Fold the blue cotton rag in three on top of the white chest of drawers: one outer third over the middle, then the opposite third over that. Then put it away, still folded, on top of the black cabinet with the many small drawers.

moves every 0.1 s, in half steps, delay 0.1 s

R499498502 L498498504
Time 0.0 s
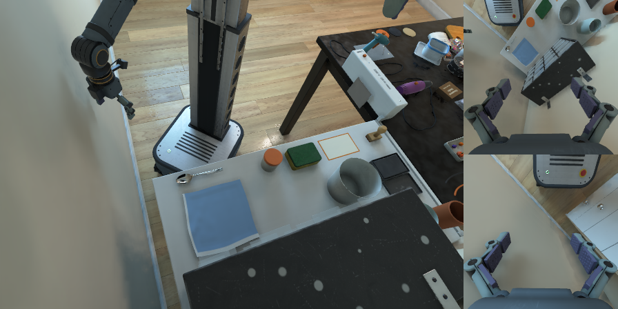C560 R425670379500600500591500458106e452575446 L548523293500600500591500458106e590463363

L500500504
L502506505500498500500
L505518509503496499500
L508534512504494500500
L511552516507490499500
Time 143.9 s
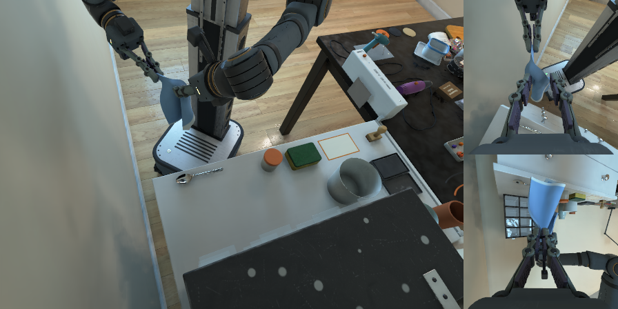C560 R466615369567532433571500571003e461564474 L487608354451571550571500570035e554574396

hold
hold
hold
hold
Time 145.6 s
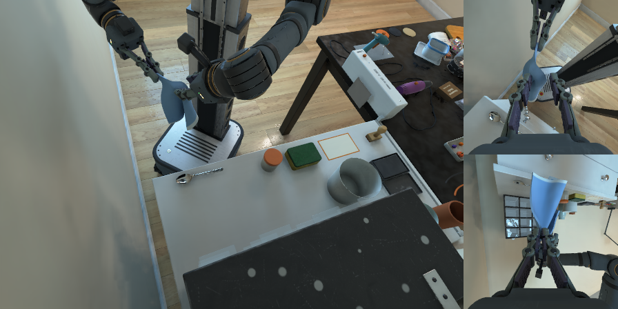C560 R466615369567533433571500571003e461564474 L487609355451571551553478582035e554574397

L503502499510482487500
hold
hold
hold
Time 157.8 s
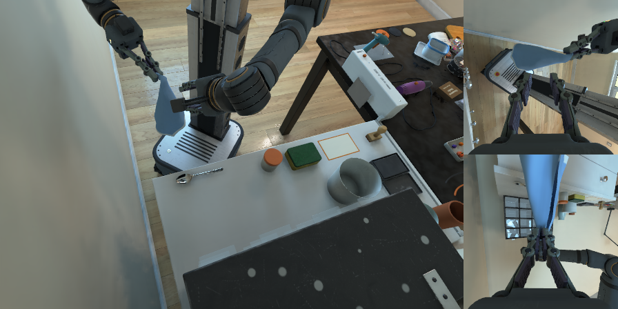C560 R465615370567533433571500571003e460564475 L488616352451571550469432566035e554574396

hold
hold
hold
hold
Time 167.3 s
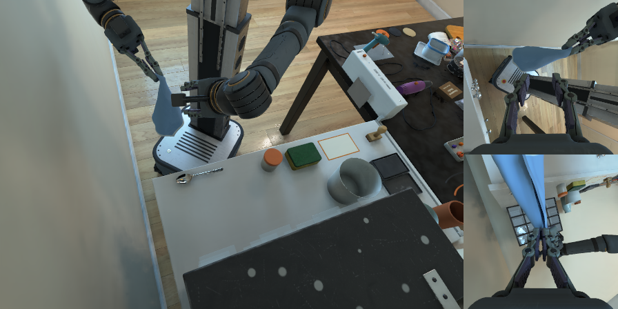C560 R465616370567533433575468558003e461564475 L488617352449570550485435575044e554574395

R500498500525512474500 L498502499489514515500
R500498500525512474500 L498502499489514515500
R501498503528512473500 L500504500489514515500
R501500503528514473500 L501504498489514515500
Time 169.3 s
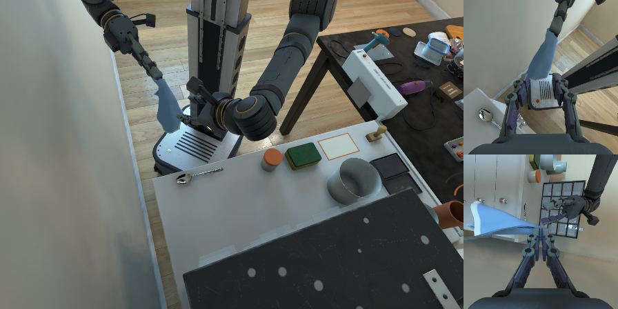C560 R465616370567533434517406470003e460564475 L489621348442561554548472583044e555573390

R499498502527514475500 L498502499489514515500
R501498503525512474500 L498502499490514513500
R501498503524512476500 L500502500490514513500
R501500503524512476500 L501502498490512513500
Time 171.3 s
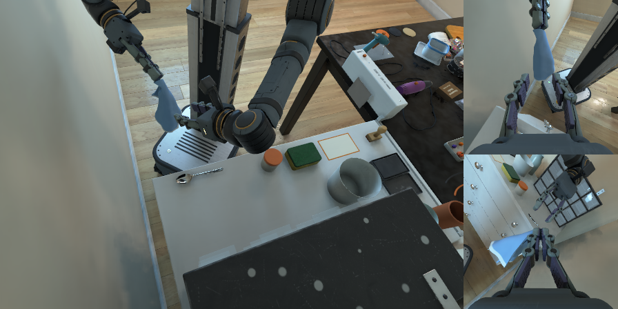C560 R465615370567533434467433433003e460564475 L489623346442557558571500571044e553574387

hold
hold
hold
hold
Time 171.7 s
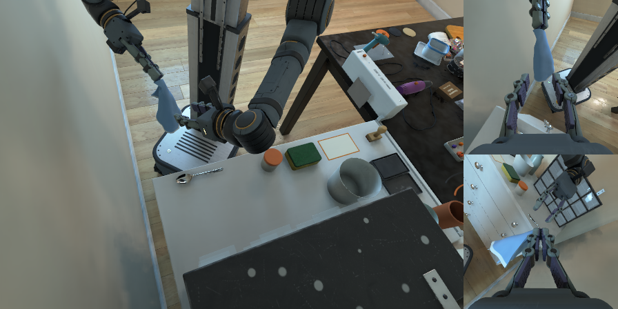C560 R465615370567533434467433433003e460564475 L489623346442557558571500571044e553574387

hold
hold
hold
hold
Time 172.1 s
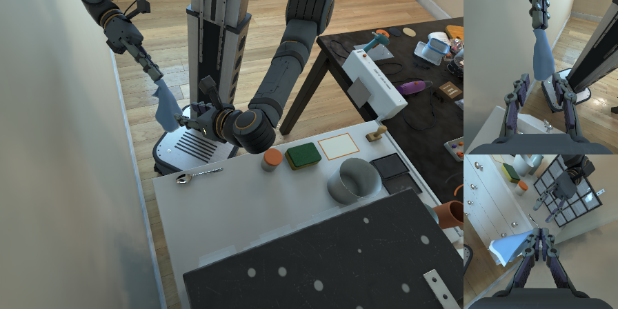C560 R465615370567533434467433433003e460564475 L489623346442557558571500571044e553574387

hold
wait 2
R498498504499498502500 L498500505500500500485
R495496506499496506500 L497502507500498500500
R494496508498496510500 L495502511502498501500
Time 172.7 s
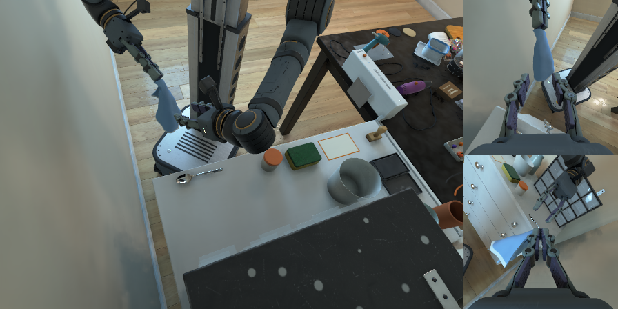C560 R465615370567534434468433433003e460564475 L488623347442557558571500571044e553574387

R493496510498496510500 L495502511502498501500
R493496510498496510500 L495502511502498501500
R491496511500494511500 L495504511501498503500
R491498511501494513500 L494504513501498503500
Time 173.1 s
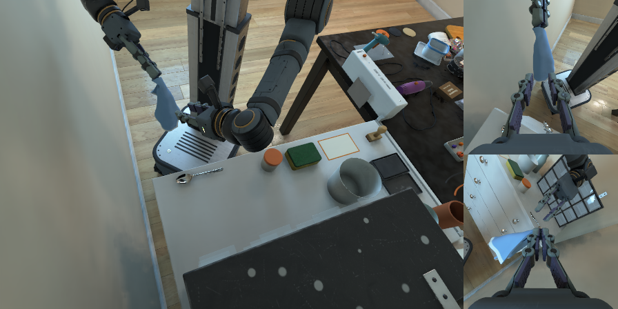C560 R464615372567537435474430433003e459564476 L487624348441556558570500572029e553574388

R491496511498492514500 L493504515501498503500
R491496511498492514500 L492504514502496501500
R490496513498492514500 L492504512501496503500
R488496512500492515500 L492504512503496503500
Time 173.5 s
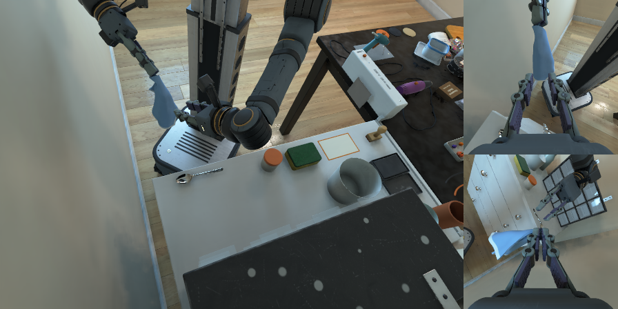C560 R462614373566543438484428433003e458564477 L486625350439555557568500573029e553574390

R487496514499490517500 L493502515
R488496512497490516500 L493502515504498502500
R490496513497490516500 L493502515501498503500
R490498513497490516500 L492504514501496503500
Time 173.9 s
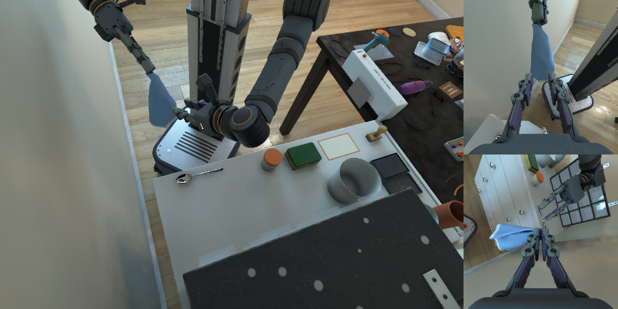C560 R460614375565549442495426433003e456563479 L485626352437553557567500574029e552574392

R490496513499488517500 L491504516501496503500
R490496513499488517500 L493504516503496503500
R490494513499488517500 L493504516
R490496513498488519500 L493506515503496503500
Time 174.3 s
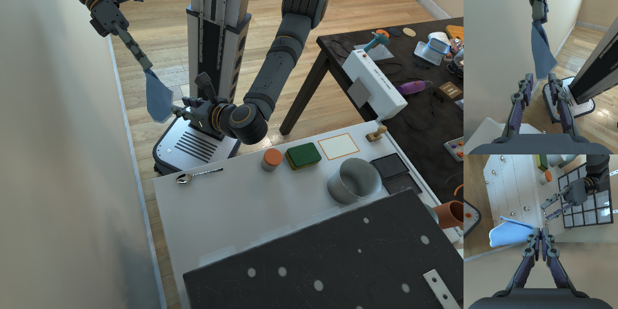C560 R458614377564555446507426433003e455563480 L483627355435551556565500576029e552574394

R490496513498488519500 L493506515
R490496513499488517500 L493506515504496502500
R490496513499488517500 L493504516
R488496512499486517500 L493504516503496503500
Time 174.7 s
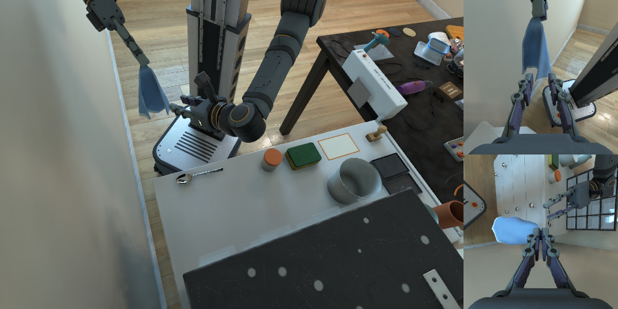C560 R456613379561561450521427435003e455563481 L482628357433549556564500577029e551575396

R488496512497486516500 L491504516
R488496512497486516500 L492504514501496503500
R490496513499486517500 L492504514501496503500
R490496513499486517500 L492504514
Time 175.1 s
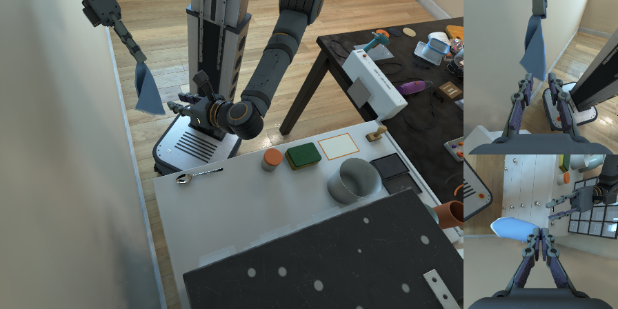C560 R454613382558567454533429438003e453563481 L481629360431547555562500578029e551575398

R492494512500486515500 L493504515503498503500
R492496512500486515500 L493504515503498503500
R493496510500488515500 L493504515
R491498509498488514500 L494504513502496501500
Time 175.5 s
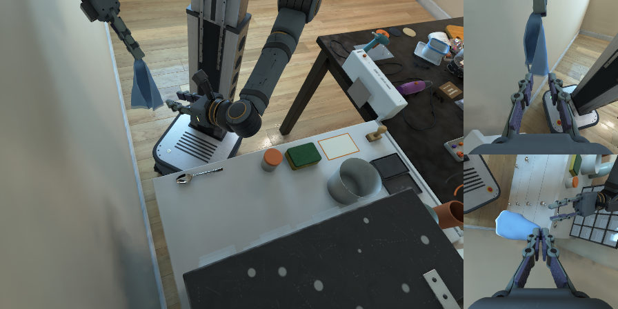C560 R452612383555573459546432442003e454563481 L479630362429545554561500579029e550575400

R493498510499488513500 L494504513502496501500
R493498510499488513500 L494504513501496503500
R492496507499488513500 L494504513503498503500
R494498508500488511500 L495504511
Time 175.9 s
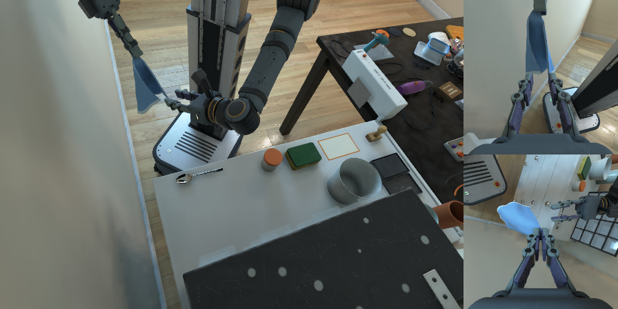C560 R451612385552576462555436446003e456563480 L478631364428544553559500581029e550575402

R495498506500488511500 L495504511502498501500
R495498506500490509500 L493502510501498503500
R495496506500492509500 L495502511501496503500
R498498505500492509500 L496500509
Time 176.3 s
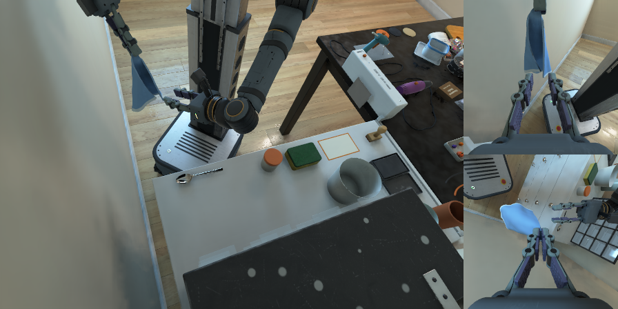C560 R450611386550580465562440451003e458563478 L477632366426542553558500581029e549575403

R498498504500492509500 L496500509502498501500
hold
R499498502 L498500504
hold
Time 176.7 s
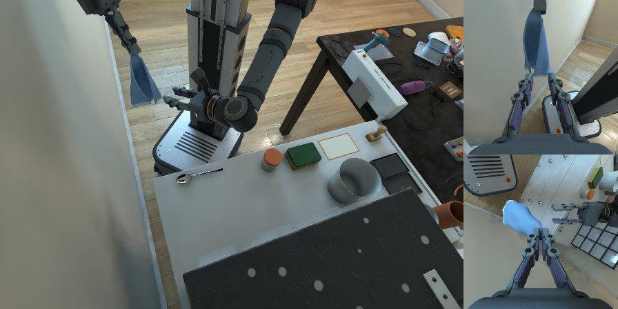C560 R449611386547582467567443453003e461563476 L476632367426541553557499582029e549575405

hold
hold
hold
hold
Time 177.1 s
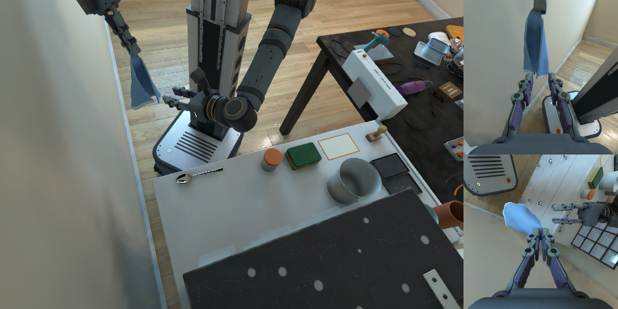C560 R449611386547582467567443453003e461563476 L476632367426541553557499582029e549575404

R499498502
hold
hold
hold
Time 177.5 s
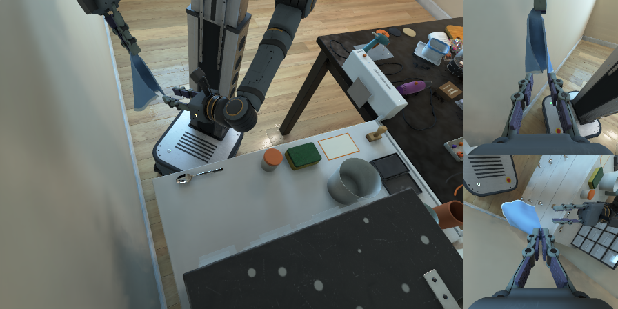C560 R449611386547582468567443453003e461563477 L476632367426541553557499582029e549575404

hold
hold
hold
hold
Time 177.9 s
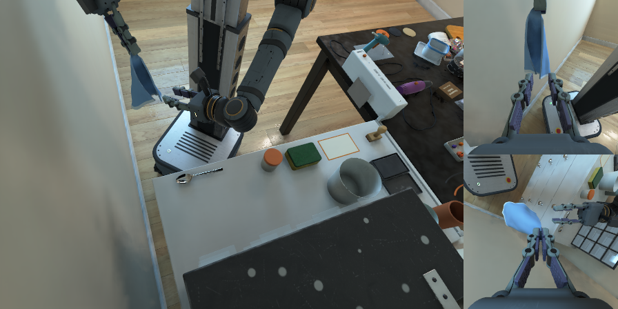C560 R449611386547582467567443453003e460563477 L476632367426541553557499582029e549575404

hold
hold
hold
hold
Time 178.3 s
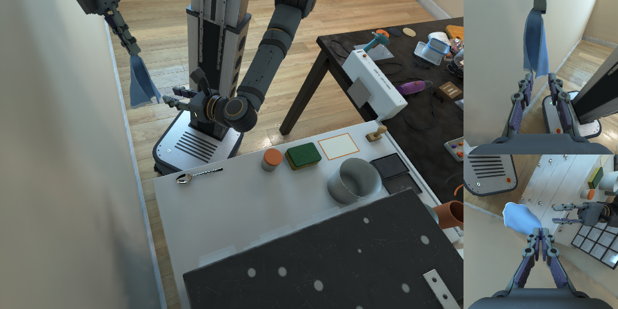C560 R449611386547582467567443453003e460563477 L476632367426541553557499582029e549575404

hold
hold
hold
hold
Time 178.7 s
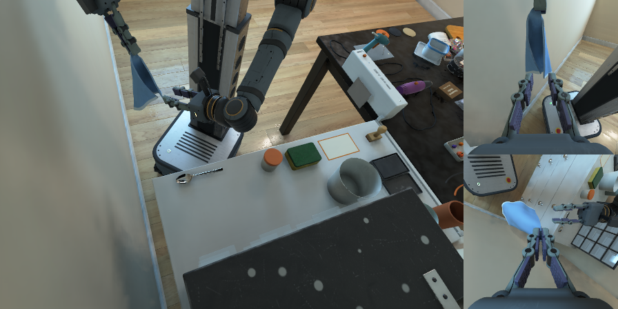C560 R449611386547582467567443453003e460563477 L476632367426541553557499582029e549575404

hold
hold
hold
hold
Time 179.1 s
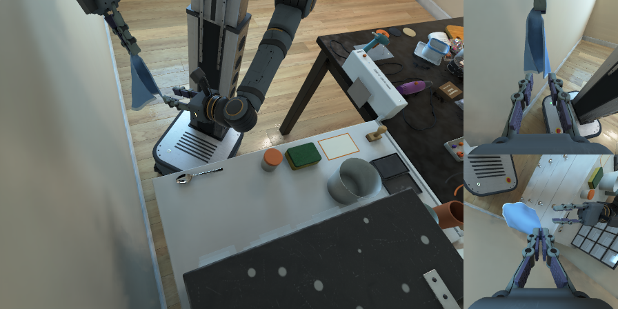C560 R449611386547582467567443453003e460563477 L476632367426541553557499582029e549575404

hold
hold
hold
hold
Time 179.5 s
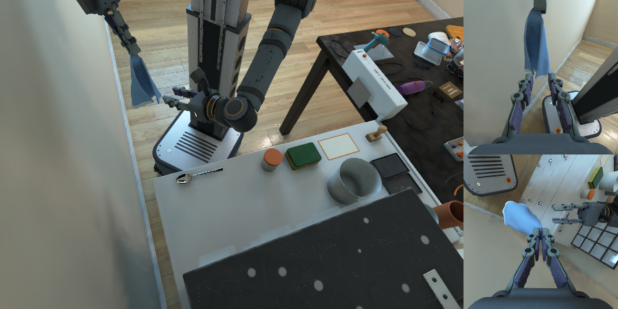C560 R449611386547582467567443453003e460563477 L476632367426541553557499582029e549575404

hold
hold
hold
hold
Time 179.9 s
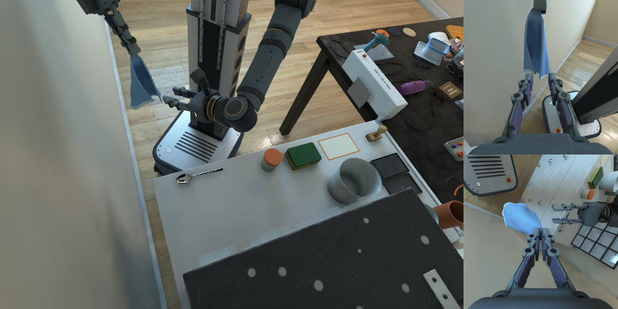C560 R449611386547582467567443453003e460563477 L476632367426541553557499582029e549575404

hold
hold
hold
hold
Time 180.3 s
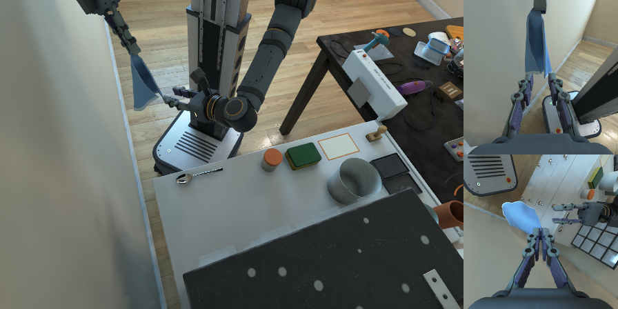C560 R449611386547582467567443453003e460563477 L476632367426541553557499582029e549575404

hold
hold
hold
hold
